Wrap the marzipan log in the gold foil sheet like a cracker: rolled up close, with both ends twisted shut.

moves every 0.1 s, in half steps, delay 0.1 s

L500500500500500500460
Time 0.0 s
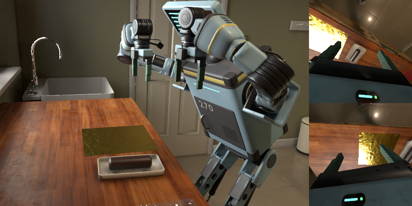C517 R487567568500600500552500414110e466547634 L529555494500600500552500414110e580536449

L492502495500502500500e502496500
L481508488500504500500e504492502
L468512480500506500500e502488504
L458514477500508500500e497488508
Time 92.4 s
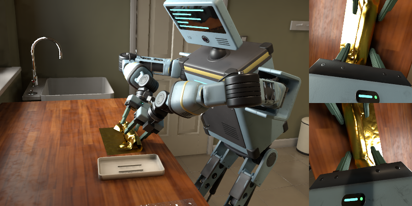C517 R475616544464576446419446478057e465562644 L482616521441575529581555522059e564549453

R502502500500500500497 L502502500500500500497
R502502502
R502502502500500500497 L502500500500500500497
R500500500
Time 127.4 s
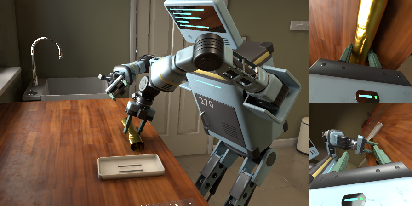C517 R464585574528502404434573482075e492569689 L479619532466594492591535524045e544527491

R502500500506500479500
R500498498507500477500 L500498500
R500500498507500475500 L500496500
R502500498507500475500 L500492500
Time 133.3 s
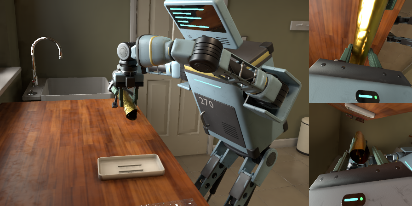C517 R469586557526500403584550523063e483570680 L476587532499600500597501525045e542529493

R502498500500500500494
hold
R500500500500500500494
hold
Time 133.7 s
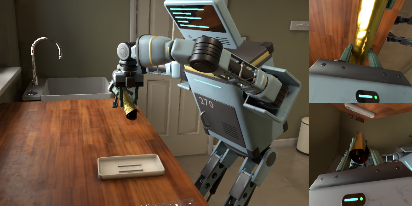C517 R470586557526500403584550523051e483570680 L476587532499600500597501525045e542529493

R500500500500500500494
hold
R500500500500500500494
hold
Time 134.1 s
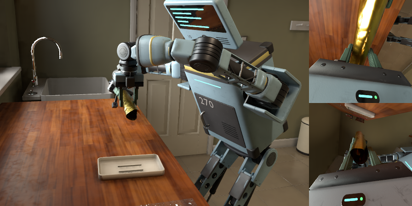C517 R470586557526500403584550523039e483570680 L476587532499600500597501525045e542529493

R500500500500500500494
hold
R500500500500500500494
hold
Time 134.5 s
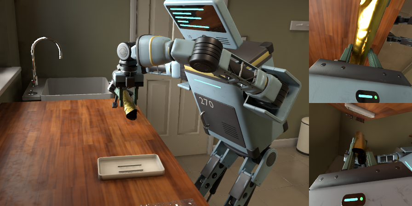C517 R469586557526500403584550523027e483570680 L476587532499600500597501525045e542529493

R500500500500500500494
hold
R502500500500500500494
hold
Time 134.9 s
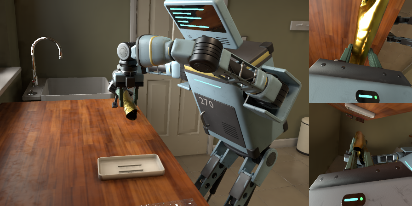C517 R469586557526500403584550523015e483570680 L476587532499600500597501525045e542529493

R500500500500500500495
hold
hold
hold
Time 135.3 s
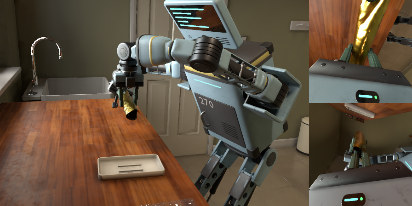C517 R470586557526500403584550523009e483570680 L476587532499600500597501525045e542529493

R500500500500500500540
R500500500500500500540
R500500500500500500540
R500498500500500500540
R500498500500500500535
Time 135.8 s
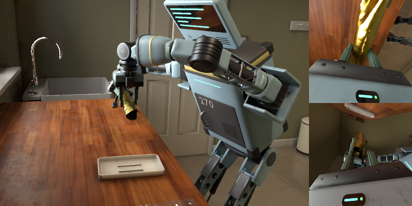C517 R469586557526500403584550523052e483570680 L476587532499600500597501525045e542529493

hold
hold
hold
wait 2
R500500502503500492500
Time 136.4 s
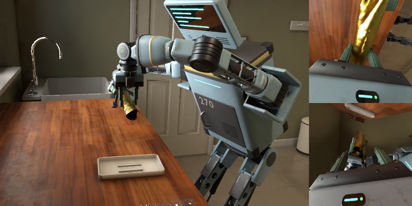C517 R469586557526500403584550523080e483570680 L476587532499600500597501525045e542529493

R500502502506500479500
R500502500510500465500
R500500500513500451500
R500500500514500441500
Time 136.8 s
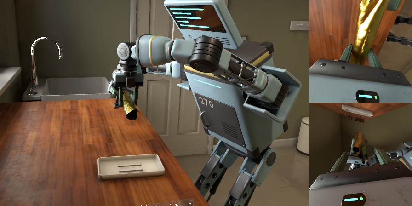C517 R469586557526501403592531525080e483569680 L476587532499600500597501525045e542529493

R500500500517500435500
R498500500520500430500
R500498500520500428500
R500500500518500427500e496486498
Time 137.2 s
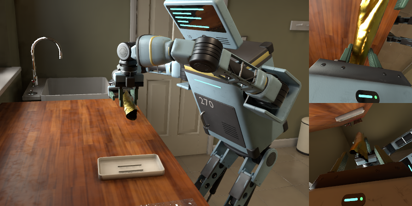C517 R469586557526500403594479525080e483568680 L476587532499600500597501525045e542529493

R500500500518500429500
R500498500517500433500
R502498498517498437500
R502502498516498447500
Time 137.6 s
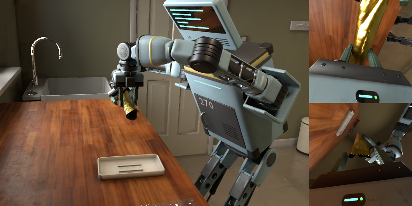C517 R470586557526500403570431519080e482565679 L476587532499600500597501525045e542529493

R500502500512500459500
R500500502507500473500
hold
R500500500500500498500
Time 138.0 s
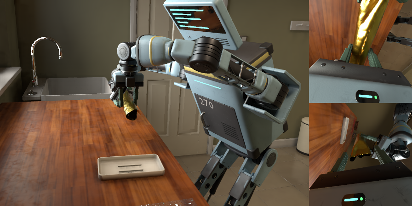C517 R470586557527500404548413514080e482565679 L476587532499600500597501525045e542529493

hold
hold
R500500500500500500494
hold
R500500500500500500494
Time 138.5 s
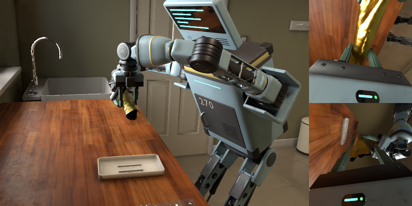C517 R470586557527500404548413514074e482565679 L476587532499600500597501525045e542529493

hold
R500500500500500500494
hold
R500500500500500500494
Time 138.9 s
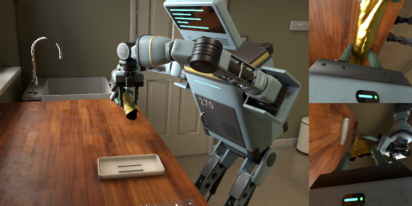C517 R470586557527500404548413514063e482565679 L476587532499600500597501525045e542529493

hold
R500500500500500500494
hold
R500500500500500500494
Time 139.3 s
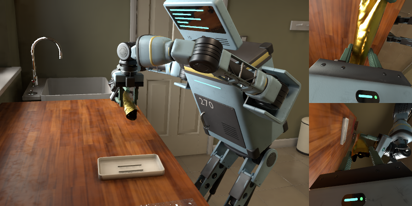C517 R470586557527500404548413514051e482565679 L476587532499600500597501525045e542529493

hold
R500500500500500500494
hold
R500500500500500500494
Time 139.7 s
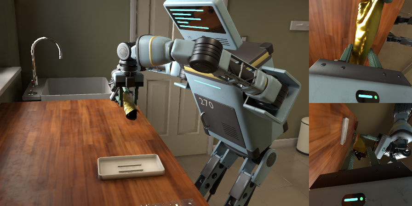C517 R470586557527500404548413514039e482565679 L476587532499600500597501525045e542529493

hold
R502500500500500500494
hold
R500500502500500500494
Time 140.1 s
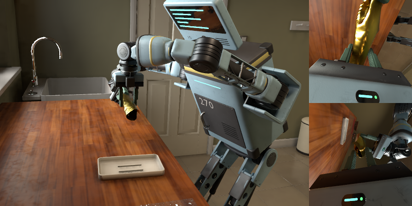C517 R470586557527500404548413514027e482565679 L476587532499600500597501525045e542529493

hold
R500500500500500500494
R500500500
R500500500500500500494
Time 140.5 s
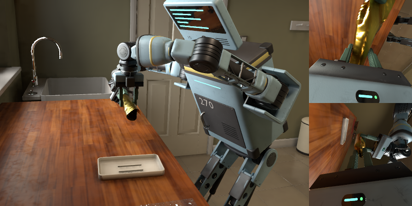C517 R470586557527500404548413514016e482565679 L476587532499600500597501525045e542529493

hold
R500500502500500500497
hold
R500500502500500500497
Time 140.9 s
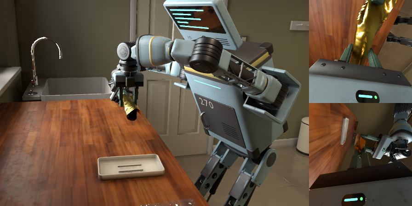C517 R470586557527500404548413514006e482565679 L476587532499600500597501525045e542529493

hold
hold
hold
R500500502500500500497
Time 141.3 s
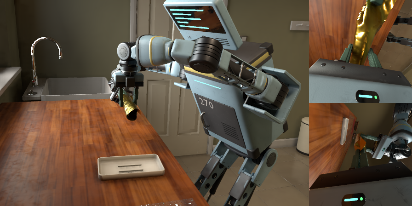C517 R470586556527500404548413514002e482565679 L476587532499600500597501525045e542529493

hold
hold
R500500502497500510504
R500500502494500521500
R500500502493500527500
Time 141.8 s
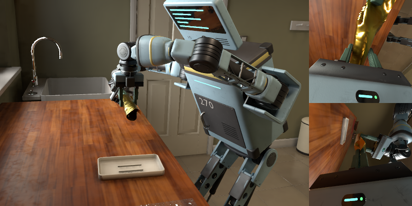C517 R470586556527500404552416515002e482565679 L476587532499600500597501525045e542529493

R500500502493500529500
R502500502493500529500 L500498498500498498500
R502500500491500531500
R500500500490500533500 L500498498500500500500
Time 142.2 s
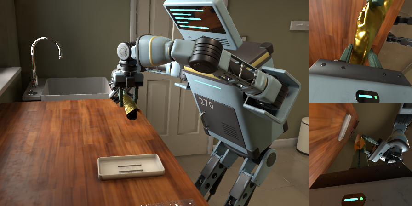C517 R470586556527500404569430519002e482566679 L476587532500600501597500526045e542529493

R500500502490500533500
R500500502490500535500
R500500502490500537500
R500500500490500537500
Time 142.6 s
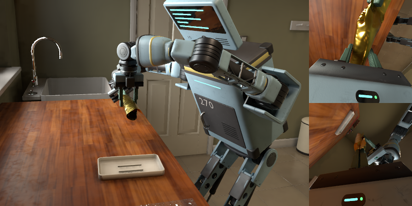C517 R470586556527500404584452524002e482567679 L476587532499600501597500525045e542529493

R500500500490502537500e500498500
R500500500490502537500
R500498500490500539500
R500500500490500539500 L500498498
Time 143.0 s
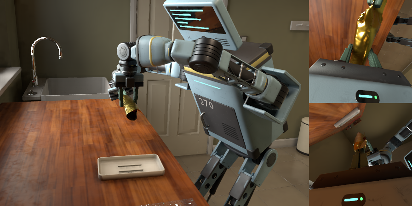C517 R470586556526500403594478526002e482568679 L476587532499600501597500525045e542530493

R498500500490500539500
R500500500490500539500
R500500500490500539500
R500498500490500539500
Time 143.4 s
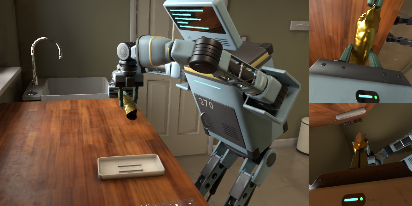C517 R470586555526500403596508526002e482569679 L476587532499600501597501525045e542530493

R500500500490500537500
R500500502490500537500
R502500502490500537500
R500500502490500539500
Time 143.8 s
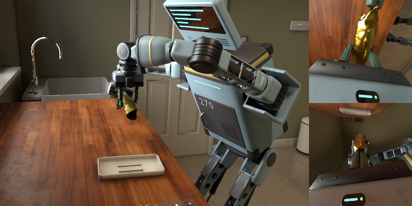C517 R470586555526500403590536525002e482570679 L476587532499600501597500525045e542530493

R500500502490500537500
R500500500490500535500
R500500500490500535500
R500500500490500533500
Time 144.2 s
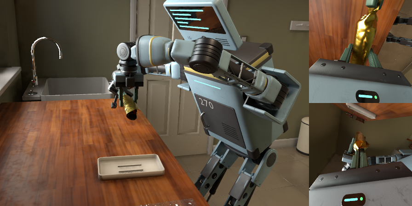C517 R470586555526500403577561521002e482571679 L476587532499600501597500525045e542530493

R500500500493500531500
R500498500493500531500
R500498500493500529500
R500500500493500527500
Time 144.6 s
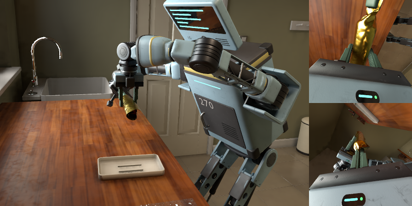C517 R470586555526501403560578517002e482572679 L476587532499600501597500525045e542530493

R500500502493500525500e500496500
R500500502494500515500
hold
hold
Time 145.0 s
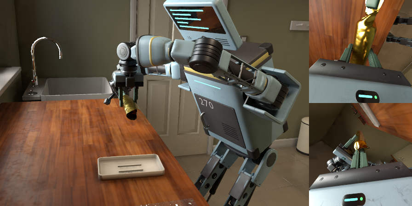C517 R470586555526500403549586513002e482572679 L476587532499600501597500525045e542530493

hold
hold
R500500500497500512500
R500500500496500522500
R500500500493500527500
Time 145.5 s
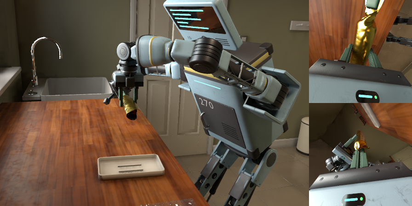C517 R470586554526500403542590512002e482572679 L476587532499600501597500525045e542530493

R500500502493500529500
R500500502493500529500
R500500500491500531500
R500500500490500533500
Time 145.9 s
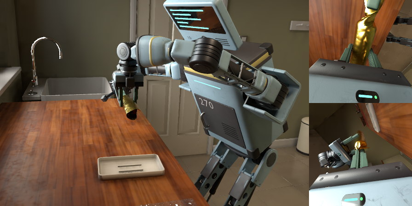C517 R470586554526500403520598506002e482573679 L476587532499600501597501525045e542530493

R500498502490500533500
R500498502490500535500
R500500502490500535500
R500500502492500535500
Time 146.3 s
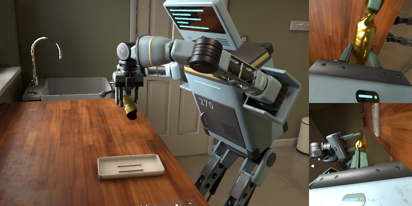C517 R470585554526500403495600499002e483575679 L476587532499600501597501525045e542530493

R500500500490500537500
R498500500490500537500
R498500502490500537500
R498498502490500539500
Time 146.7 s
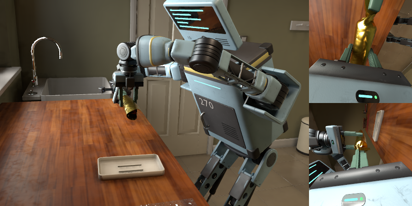C517 R470585554526500403468594492002e483576679 L476587532499600501597501526045e542530493

R498500502490500539500
R498500502490500537500e502498500
R500500502490500539500
R500500500490502539500
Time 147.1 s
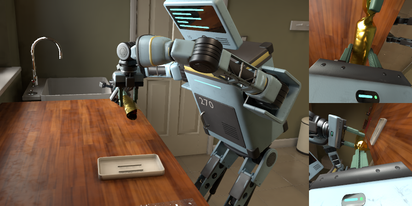C517 R470585554526500403442580485002e483576679 L476587532499600501597501526045e542529493

R500502500490502537500
R500498500490500537500
R500498500490500537500
R498500500490500537500
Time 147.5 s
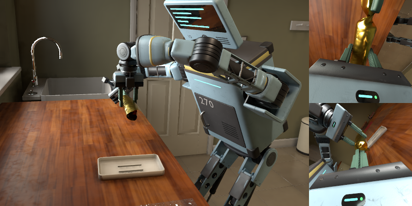C517 R470585553525500403422559480002e483578679 L476587532499600501597501526045e542529493

R498500500490500535500
R500500502490500535500
R500500502490500533500
R500500500490500533500
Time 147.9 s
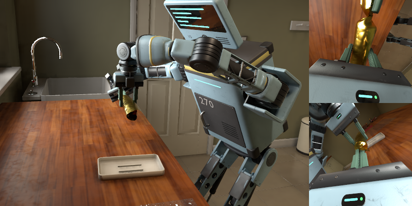C517 R470585553526500403409535476002e483580679 L476587532499600501597501526045e542529493

R500498500491500531500
R500500500491500529500
R500500500493500529500e498498502
R500500500493500527500
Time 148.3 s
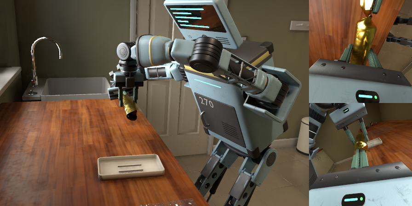C517 R470586553526500403404512475002e483581678 L476587532499600501597501526045e542529493

R502498500493500523500
R502498500497500514500
hold
hold
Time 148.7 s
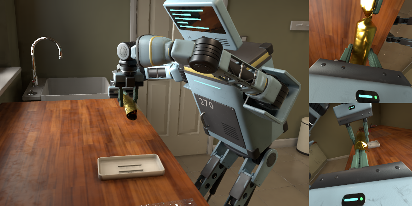C517 R471585553526500403403500474002e483581679 L476587532499600501597500525045e542530493

hold
R500498502497500510500
R500498502494500521500
R500500500491500527500
R500500498491500527500
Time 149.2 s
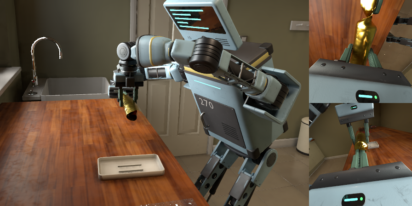C517 R471585553526500403404489475002e483582678 L476587532499600501597500525045e542530493

R500500500493500529500
R500500502493500531500
R502498500490500533500
R502500498490500533500
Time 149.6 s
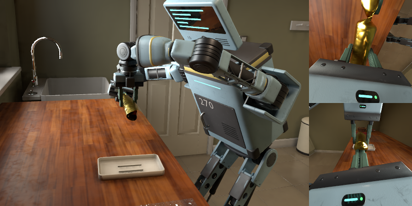C517 R471585553525500403409466476002e484583678 L476587532499600501597500525045e542530493

R500500500490500535500
R500500500490500535500
R500500500490500535500
R500500502490500535500e502500500
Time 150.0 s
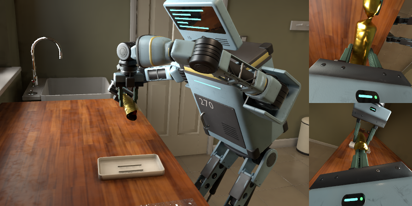C517 R471585553525499403421442480002e484585678 L476587532499600501597500525045e542530493

R500500502490500535500
R500500502490500533500
R500502500492500533500
R500500500492500533500
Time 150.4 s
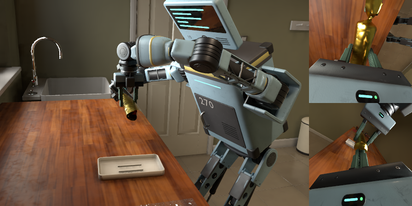C517 R471586553526499403439422485002e484586678 L476588532499600501597500525045e542529493

R500498500491500529500
R502500502491500527500
R502500502493500527500
R500498500493498523500
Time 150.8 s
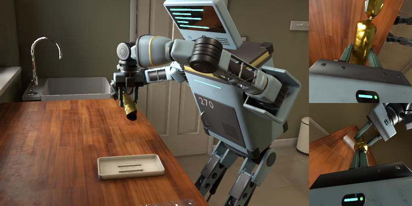C517 R471586553525499403459410490002e485588678 L476587532499600501597500525045e542529493

R500500500497498514500
hold
hold
hold
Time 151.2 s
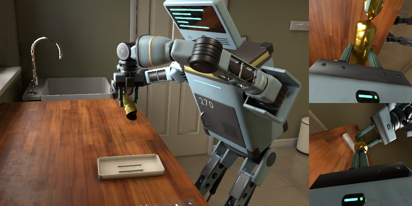C517 R471586553526499404467406492002e485589677 L476587532499600501597500525045e542529493

R500498502497500510500
R500498502494500521500
R502498500493500527500
R502498500493500529500
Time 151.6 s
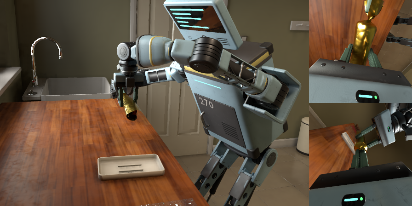C517 R471586553526500403479402495002e485590677 L476587532499600501597500525045e542529493

R502498500493500529500e506524497
R500500500493500525500
R500500500495500513500
hold
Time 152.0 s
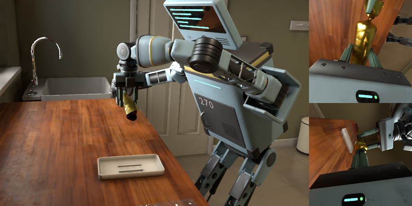C517 R471585552526499403496400500002e486593677 L476587532499600501597500525045e542529493

hold
R500500502500500500515
R500500502500500500509
R500500500
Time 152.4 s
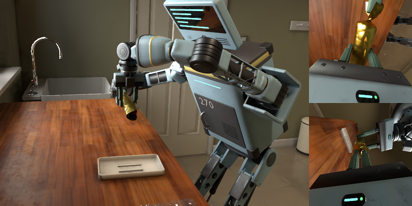C517 R471585553526499403496400500012e486593677 L476587532499600501597500526045e542529493

R500500500500500500497
hold
R499500506500500500503e504506500
R499502510
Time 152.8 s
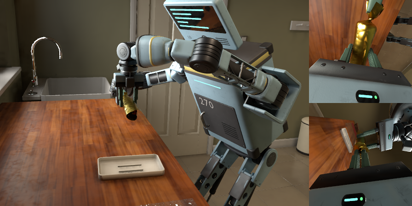C517 R471585553526499403496400500010e486594677 L476587532499600501597500526045e542529493

R496502516
R496498520e511504511
R495496524
R493498523e513502511
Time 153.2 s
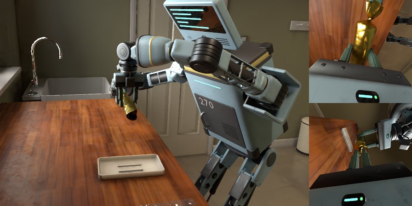C517 R470585557526499403496400500011e489594680 L476588532499600501597500526045e542529493

R493498523
R496500522e513504511
R496500522
R496500520e511506507
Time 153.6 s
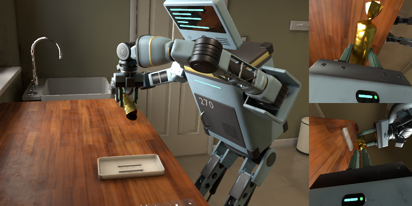C517 R469585562526499403496400500011e492595682 L476588532499600501597500526045e542529493

R496500516
R497500512
hold
Re500506498
